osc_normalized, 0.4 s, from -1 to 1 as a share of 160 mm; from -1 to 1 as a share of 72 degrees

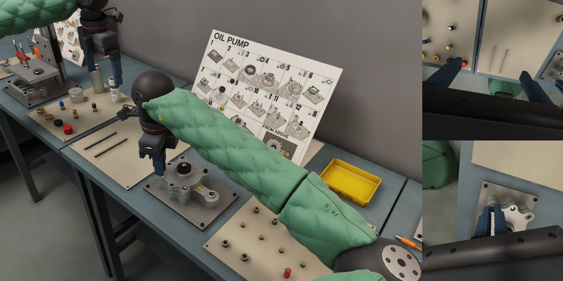R 627 75 854, 0 0 -100, 88 48 0, 8. L 699 361 983, -1 0 -100, 0 -100 0, 110. Base. Camera 251 -380 1388, 62 50 -61, 64 -77 3

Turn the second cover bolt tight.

[-0.003, -0.006, -0.006, 0.003, -0.001, -0.288, 0.88, 0.000, 0.000, 0.000, 0.000, 0.000, 0.000, -1.00, 0.000, 0.000, 0.000]
